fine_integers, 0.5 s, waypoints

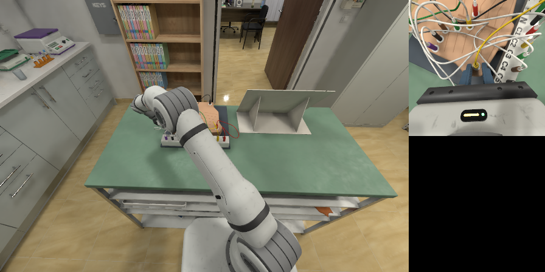R 640 318 73, 25 -51 -82, -90 -44 0, 22. Base. Head 0 48. Camera 2 150 690, 67 0 -74, 0 -100 0
64016,31782,7271,23168,-14396,7287,2247,0,0,0,-13,8378

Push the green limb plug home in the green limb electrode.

63772,32355,8210,23188,-14269,7279,2247,18,2,2,-17,8377
